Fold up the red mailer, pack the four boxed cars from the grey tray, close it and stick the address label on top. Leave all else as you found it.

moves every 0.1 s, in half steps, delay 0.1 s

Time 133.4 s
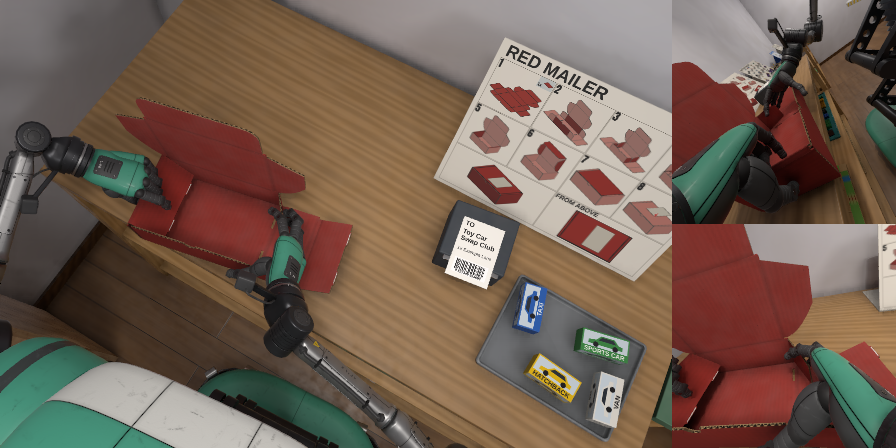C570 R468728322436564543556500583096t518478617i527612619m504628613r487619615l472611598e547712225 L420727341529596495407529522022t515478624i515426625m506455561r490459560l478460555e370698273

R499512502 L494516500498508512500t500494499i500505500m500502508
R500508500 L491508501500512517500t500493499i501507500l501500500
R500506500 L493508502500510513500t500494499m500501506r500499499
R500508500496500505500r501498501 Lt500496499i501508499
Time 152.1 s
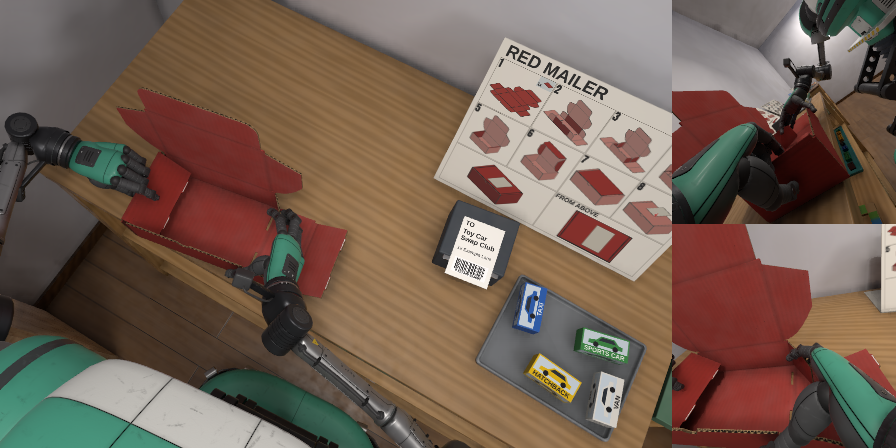C570 R467726322436564541555501584096t515479617i523612619m501626614r487620613l472611598e547711225 L417725344558580484425560527016t515477625i516431625m507461570r491459564l478460558e370694281

Ri499503499 L508520496t500510500i500492501m500499504l501501501
Rm503492503 L512524496t500515500i500484501m500499504r500501501
Rt499500501 L517526493t500517500i499477500m500498505
L520526492t500518500i500473498r499500501
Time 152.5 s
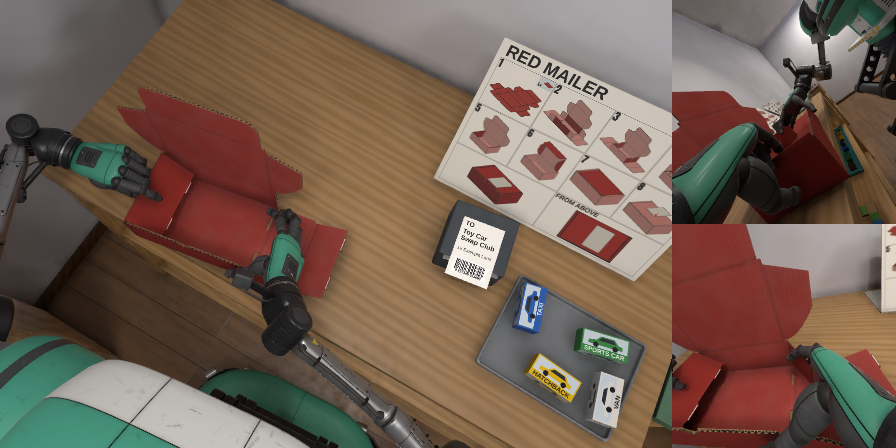C570 R467726322436564541555501584096t515479617i523612620m501626614r487620614l472611598e547711225 L418726344559579484425561527034t515489625i516419626m507460572r491460565l479461559e371694281

Rt501500500i498503498 L520526492t500514500i500479498
Rt501500500 L519526494i500494500m499498504
R501502503500500500500 L499502502500500500500i500503501
Rt500502501i498502500m505490505l500499501
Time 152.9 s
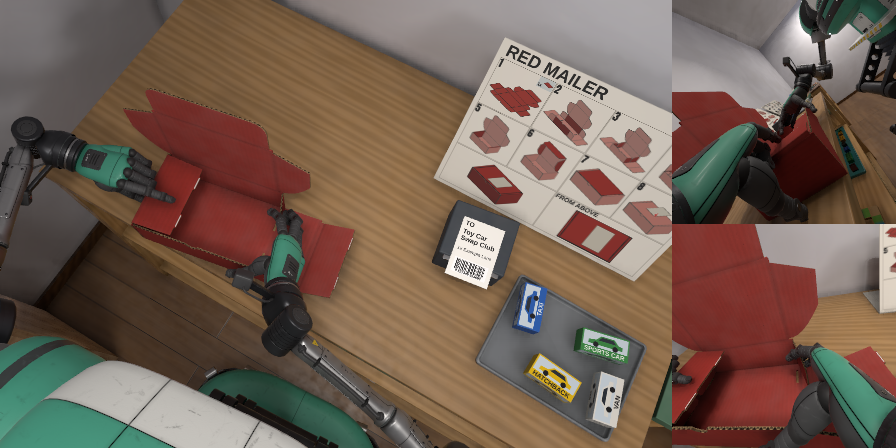C570 R468726322436565542555500583096t515479617i523611619m499627613r487620614l472611598e547711225 L420726344559579485426561527063t515505625i515396624m506457573r490460566l479461559e371695280

Li500504501
Rt500502501 L502502501
Ri497502499m504492504
hold
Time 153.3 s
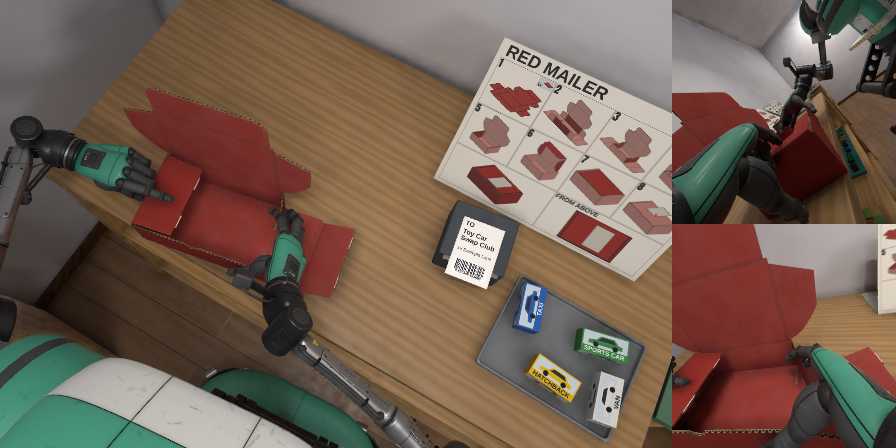C570 R468726322437565543556500583096t516480618i524611620m500625615r487620614l472610598e547711225 L419726344560579485426561527062t515506625i515400625m506457576r490460566l479461559e371695280

Li499502500m501500500
hold
Rm504491504 L507506498499500504500
L513508494498502506500m500499499
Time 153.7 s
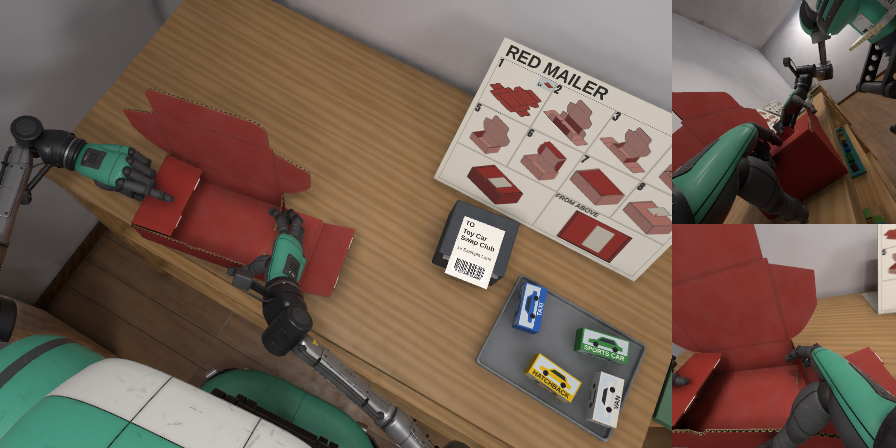C570 R468726322437565542556500583096t515481618i524611620m500625615r487620614l472610598e547711225 L420726344559579485426561527061t515506625i515401625m507457575r490460566l479461559e371695280

L515512493
L515518495i501500500
Rt500502501i497500500m504489505l500498501 L514522497i501499500
Rt500504501 L514524497m499499504
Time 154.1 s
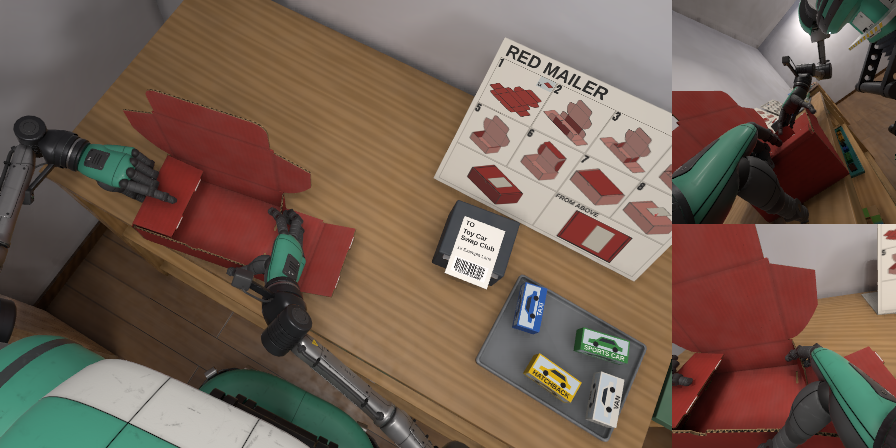C570 R468726322437565543556500583096t515481619i524611620m500625615r487620614l472610598e547711225 L421726343558580484425560528061t515506625i515402625m507456571r490460566l479461559e371695280

Rt500505502i497499500r500499500 L515526495m499500505
Rt500505502i497499500m504488505 L515526495m499500506
Rt500501501i497501500m504489505 L515528495m500500508
Rt500498499i497502499r500501500 L515530495m500500508
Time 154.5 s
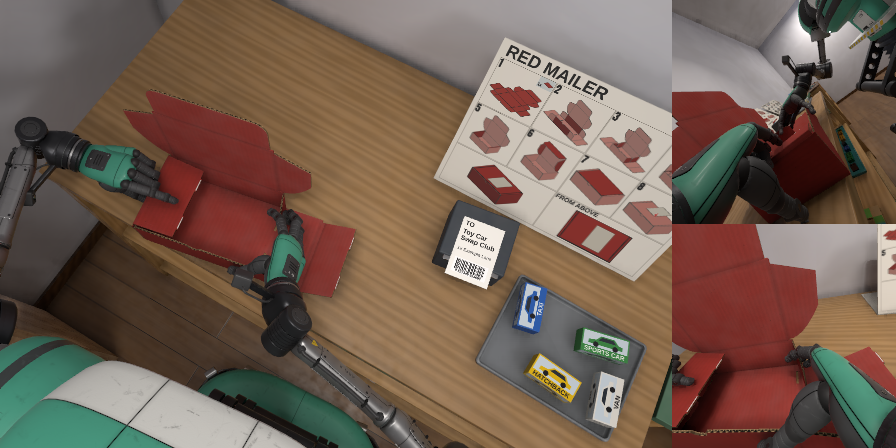C570 R468726322437565543556500583096t515485620i524609621m499625615r487619614l472608599e547711225 L421726343559579485425561528062t515506625i515401625m506456569r490460566l479461559e371696280

Rt500499499 Lm500500509
Rl500499501 Lm500500510
Rt500501501i497501500
Rt500502501m505488505r500499500 Lm500500510
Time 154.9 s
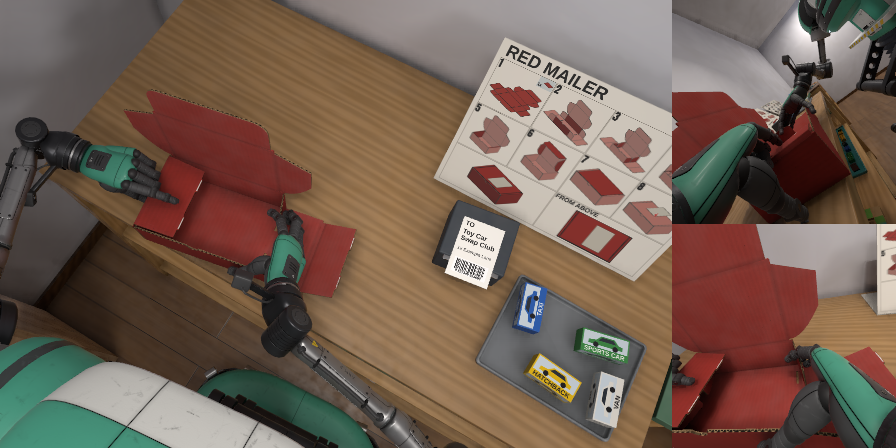C570 R468726322437565543556499583096t515484619i524609621m499625616r487620614l472607600e547711225 L422726343559579485426561528062t515506625i515401625m506456571r490460566l479461559e371696280

R501502503500500500500t500503502i497500500 L501502503500500500500
Rt500504501i497499500m505487505 L501500504m500500508
Rt500502501i497501500m505488505r501501500
Rt500499499i497503499 Lm500500504
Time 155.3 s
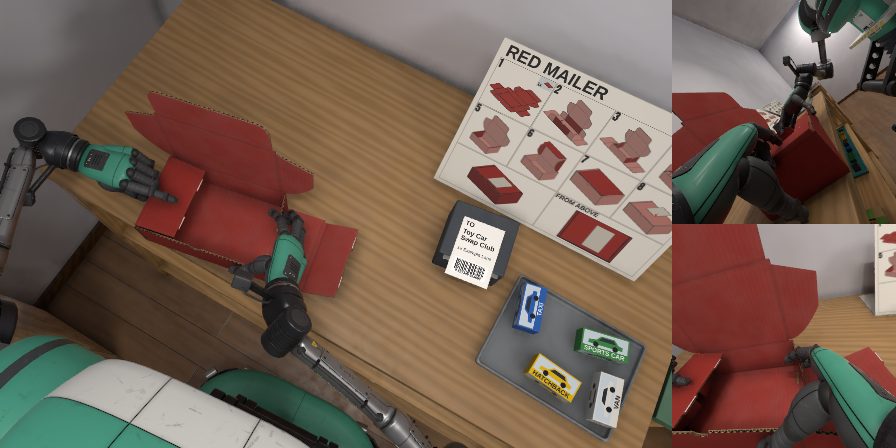C570 R469726322438565544557499582096t515486621i524607622m499624616r487618614l472607600e547712225 L422726344560579486426561528062t515506625i515400625m506457578r490460566l479461559e372696280

R497502501t500499500
Ri497501499l500499501
Rt500501501r500499500 Lm499500502
Rt500503501i497501500m505488505 L503512497496502505500
Rt500501500i497502499 L500516494495502507500m499499501
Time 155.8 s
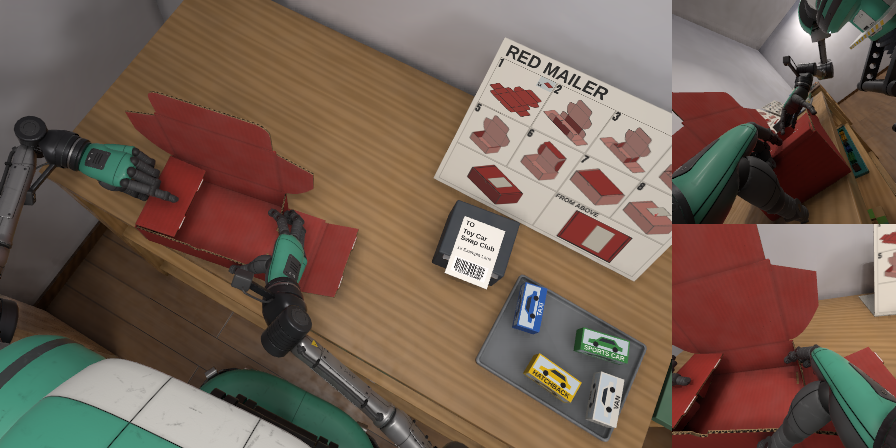C570 R469726322438565544557499582096t515485621i524607622m499624617r487618614l472606601e547712225 L422725344560579486426561528061t515506625i515400625m506458579r490460566l479461559e372696280

Rr501501500 Lm500499500
Ri497502499
Lm500500499
Rt500502501 Lm500500499
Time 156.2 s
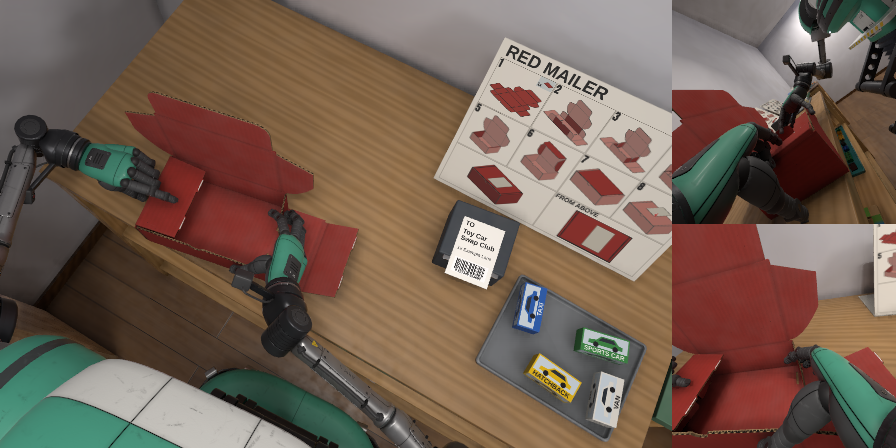C570 R469726322438565544557499582096t515485620i524606622m499624617r487619614l472606601e547712225 L421726344558580484425560528062t515506625i515400625m506457577r490460566l479461559e371695280

Rt500503501i497501500r500499500 Lm500500498
Rt500504501m505488505 Li499501501m500500498
Rt500505501i497500500m505487505
Rt500506502i497499500
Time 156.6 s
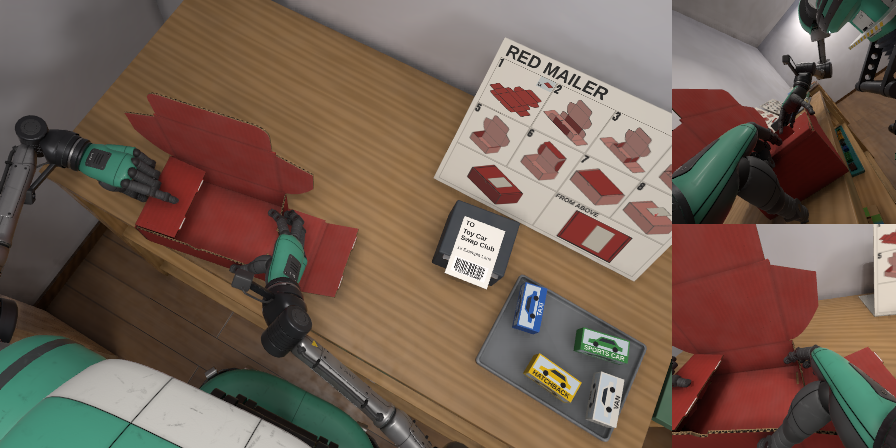C570 R469726322438565544557499582096t515487621i524606623m499623617r487617615l472606601e547712225 L421726343558580484425560528063t515506625i515400625m506455574r490460566l479461559e371695280

Rt500507502m505487505 L501512498497500501500m501501500
Rt500507502i497499500 Li500502500m501502500
Rt500513503i497495502m505482507l500496502
Rt500513503i497495502 Li501501500
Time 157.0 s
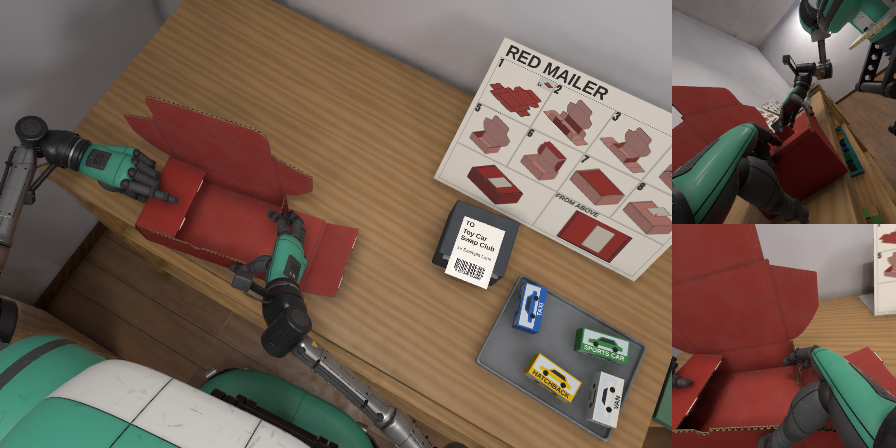C570 R469726322438565544557499582096t515490622i523603624m499623618r487617615l472606601e547712225 L421726343558580484425560527062t515506625i514401626m507455573r490460566l479461559e371695280

Rt500514503i498495502m505481506 Lm500502501
Rm505482506
Rt500511502i498501500 Lm499502501
Rt501502501i498504500m503489504r501501500l500499501 Lm499502501
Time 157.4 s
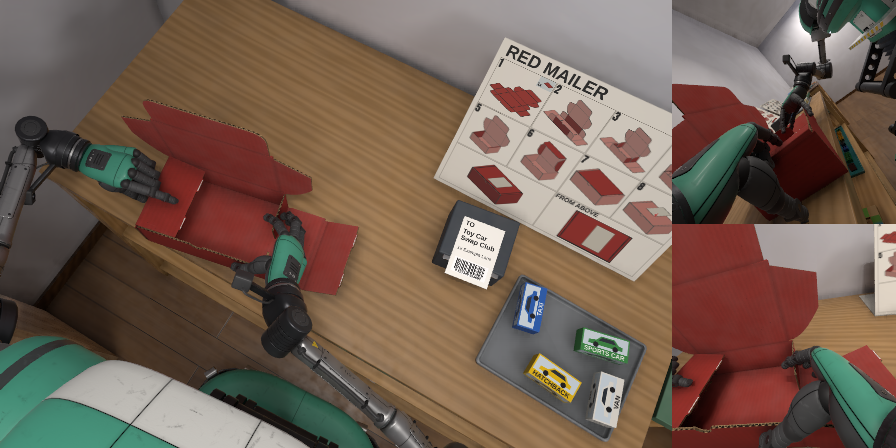C570 R469725322438565544557499582094t515496624i523596626m501615622r487617615l472602603e547712225 L421726343558580484425560527062t515506625i515401625m507456573r490460566l479461559e371695280

Rt501498500i498506499m503490503
R499504504t501496500i498506499 L503512499497498503500t500498500m500500501
R504504501t501495499i498507498m503491502 L501514496494490504500t501496500
R509502499t500495499i498509497m503493502l500505497 L502518494491484507500
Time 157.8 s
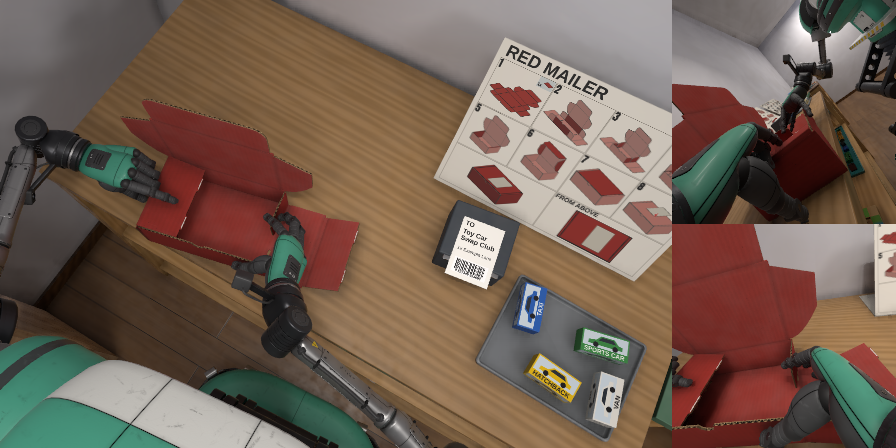C570 R469725322438565544557499582096t515493624i523598627m501615622r487618615l472601604e547712224 L421726343558580484424560526060t515504625i515401625m506457573r490460566l479461559e371696279

R511500498t500493498i498511496r500495504l500504497 L505520493493486508500t500497500
R511498498i497512495m504492502l500504497 L506524494495494507500t500497500
R497502503500500500500i498512494m504491502l500503498 L499502502501504498500t500497500
R492502506i498512494m504490503r500495503l500503498 Lt500497500
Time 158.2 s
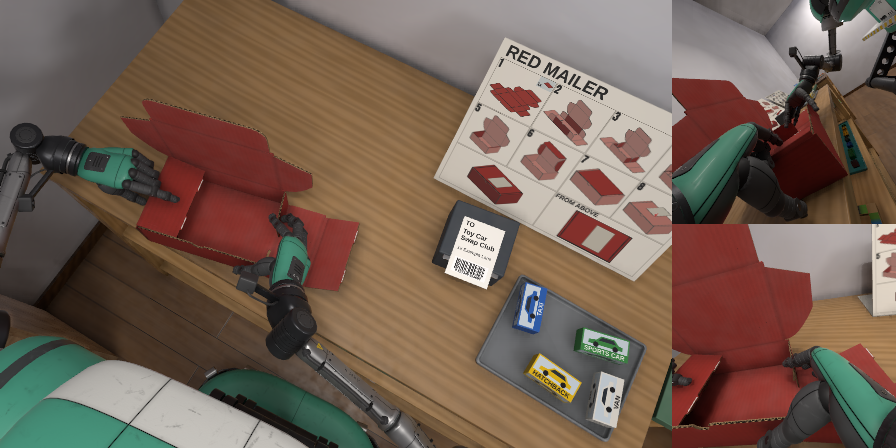C570 R471725321438565543556499583096t515486622i522602625m501615622r487614618l473603603e548711223 L421726343557581487421558519056t515500625i515401625m506456573r490460566l479461559e369696277

Ri498513493m505489503 L501502503t500497500
Ri497513493m505487503l499503498
Ri497513492m506485503l499503498 Lt500497500
Ri497515491m506483504
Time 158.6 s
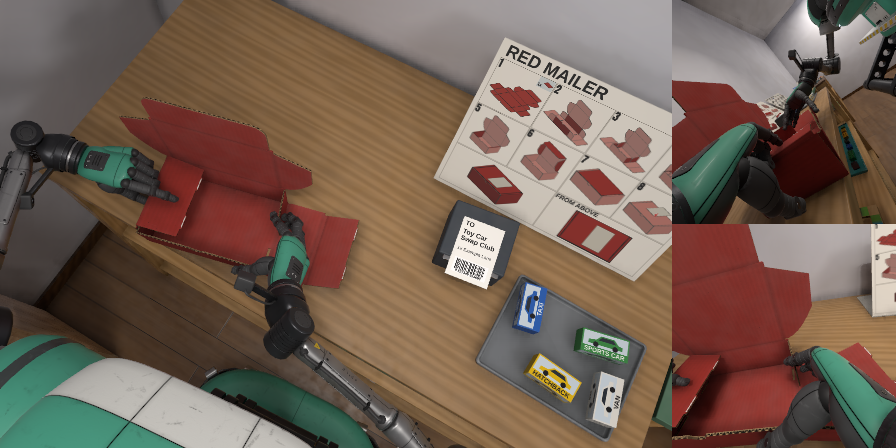C570 R470725322439565544557498582096t515485622i522606624m501617622r487610620l473604602e547712224 L421726343558580486422559521052t515497625i515401625m506457574r490460566l479461559e370696277

Ri497515490m506480504 Lt500498500
Rm507478505 Lt500498500
Ri496515493m507475505 Lt500498500
Ri495515494m507473505 Lt500498500
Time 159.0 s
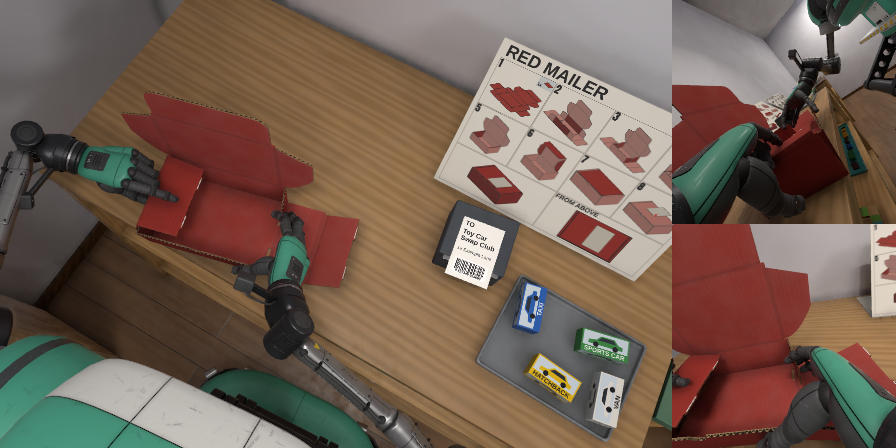C570 R470725322439565545557498582096t515485622i523606621m501619621r487610621l473604602e547712224 L421726343558580486422559521050t515494625i515401625m506457574r490460566l479461559e370696277

R498502499497496503500i494515495m507471505 L504510499500498506500t500498500
R500502500495492507500m507469505 L507518498499496510500t500498500
R500502500m508467504 L507522498500496513500t500498500
Ri492513494m508465504 L508522496500498513500t500498500m500500502
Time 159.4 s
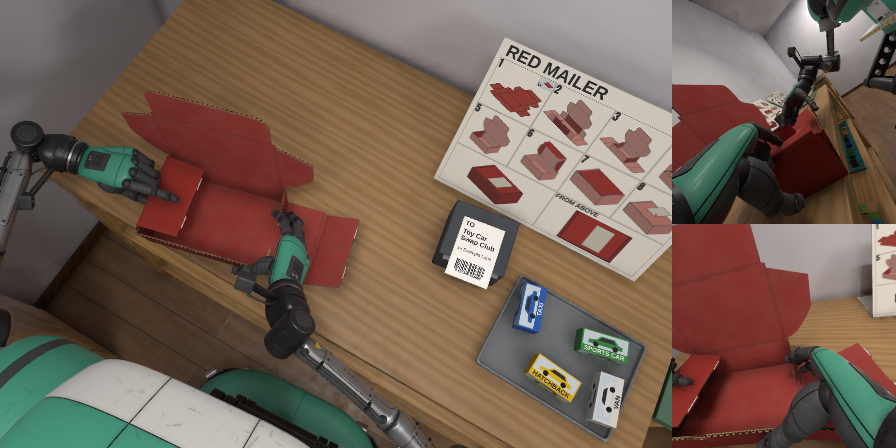C570 R470725321437565543556499583096t515485622i524608622m501619621r487610621l473604602e549711224 L421726343555582487420557519048t515492625i515401625m506456572r490460566l479461559e369695276

Rm508463504 L510524497500500513500
Rm508461503 L510526497500500513500t500498500
Ri490512493m508460503 L508528496500500513500
Rm508459502 L508528496497500514500t500498500
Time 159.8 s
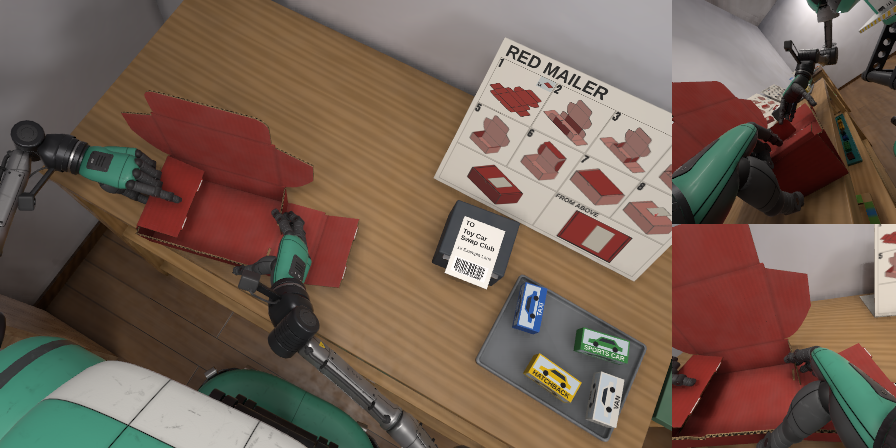C570 R471725321437565543555499583096t515485622i524609623m502618622r487610621l473604602e549711224 L422726343550586490416551520046t515490625i515401625m506456570r490460566l479461559e367694275

Ri489512493m508459502 L507528498497500514500
L507528498497500514500t500498500
Ri488514493 L505528498499500515500
Rm509459502 L505528498497502514500t500498500
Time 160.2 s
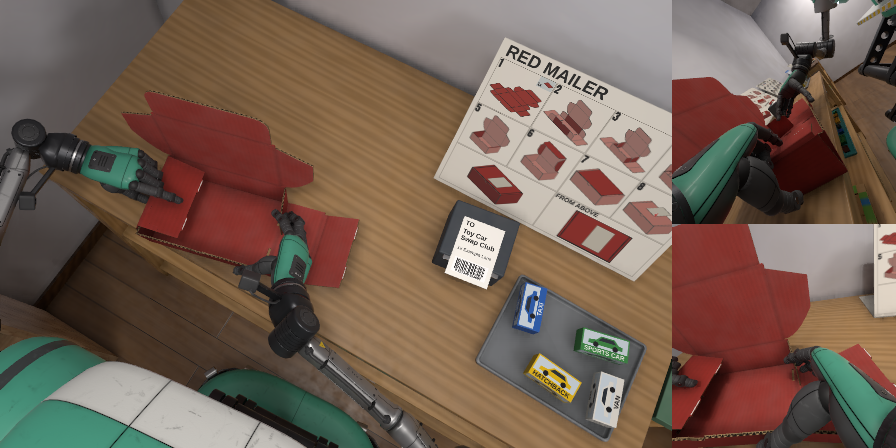C570 R471725321437565543556499583096t515485621i524607623m501617622r487610621l472605602e549711224 L422726343544589492413545520044t515488625i515401625m506457569r490460566l479461559e366693275

Rt500501501i487514492 L505528498497502514500
L505528498497500514500
Rt500502501i486513492 Lt500498500
Rt500503501m510460502
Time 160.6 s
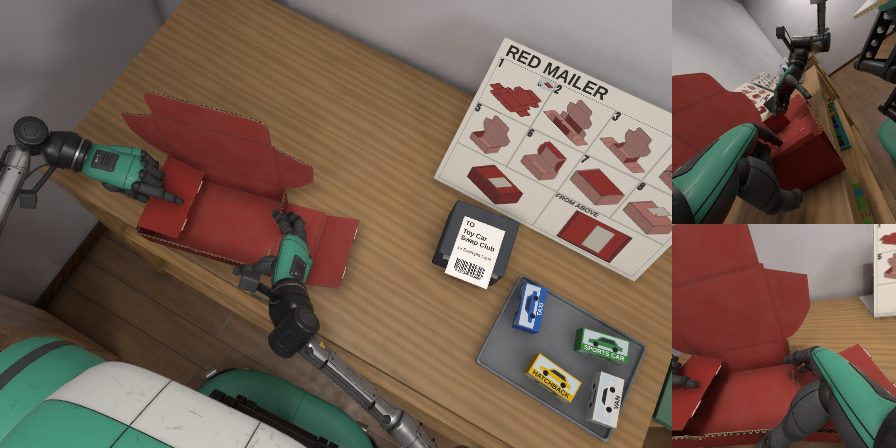C570 R471725321437565543556499583096t515484622i523607624m502616622r487610621l472605602e549711224 L421726343538592493410539521043t515487625i515401625m506457568r490460566l479461559e365692275

Ri485514491 L505530498496502505500
hold
Rt499502500i484514491l499503498 Lt500499500
Rm511459502
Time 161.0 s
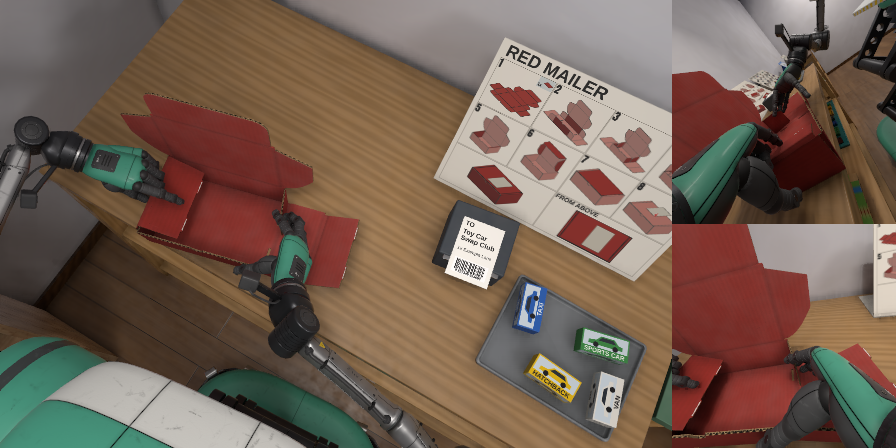C570 R471725321437565543556499583096t516486622i523608624m501616622r487610621l472605602e549711224 L421726343538592493410539521041t515486625i515401625m506457568r490460566l479461559e365692276

Ri483513490
Rt500499500
Lt500504500
Ri483516490 Lt500496499i500508501m500499506r500500499
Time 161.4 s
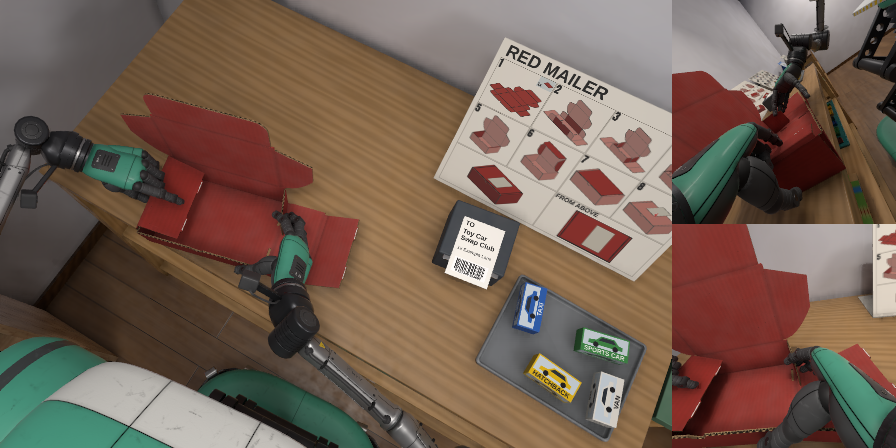C570 R471725321438565543556499583096t515485622i522605623m501616622r487610621l472606601e549711224 L421726343538592493410539521042t515487625i515402625m506457568r490460566l479461559e365692276

Ri483517490m512459502 Lm500499504r500500498l500499499
Ri482518490 Li500507501l500499498
Ri482518489m513459501 Lt500496500i500505501m500500504r500500498
Lt500497500i500505500
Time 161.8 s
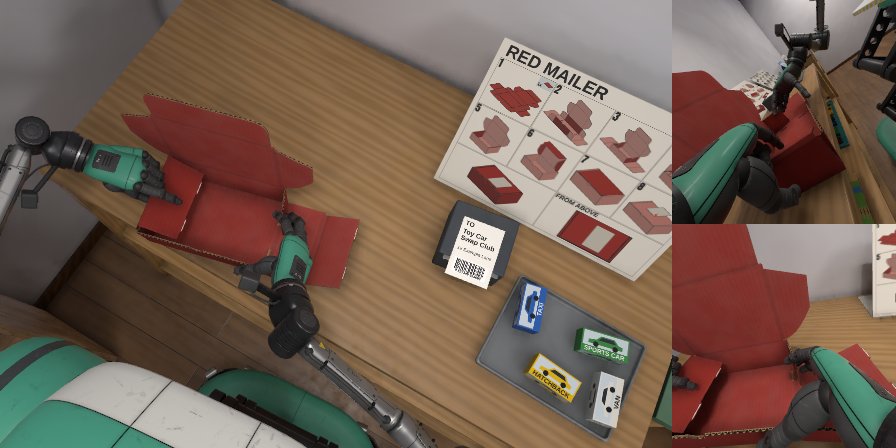C570 R471725321438565543556499583096t515485622i522607623m501617622r487610621l472606601e549711224 L422726343538592493410538521034t515481624i515408626m506456566r490460564l479460558e365692276

Ri482517488
Ri482518488 Lt500498500i500504500
Ri482518488l500501499 L501528498t500497500i500504500
Ri482519488 Lt500497500i500504500
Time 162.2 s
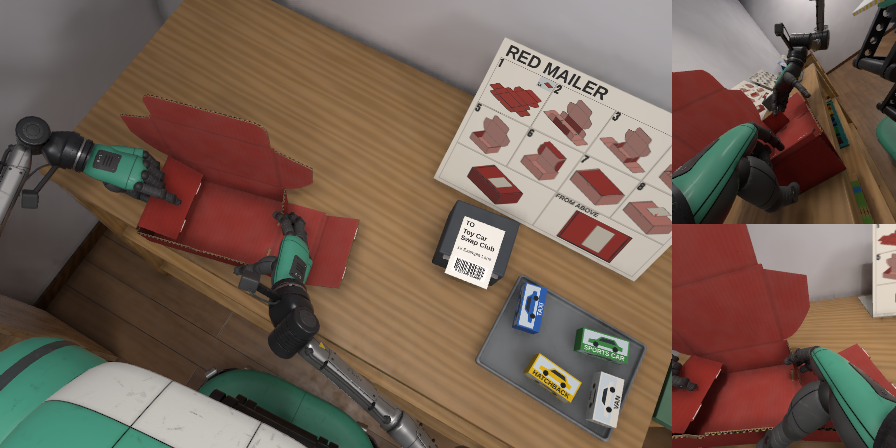C570 R471725321438565543556499583096t515485622i521606623m501617622r487610621l472606601e549711224 L422726343538592493410538521029t515478624i515411626m506456566r490460563l479460557e365692276

Lt500497500i500504500
Ri482519487 Lt500497499i500505499
Ri482519487 Lt500497499
Ri482520487 Lt500496500i500505500
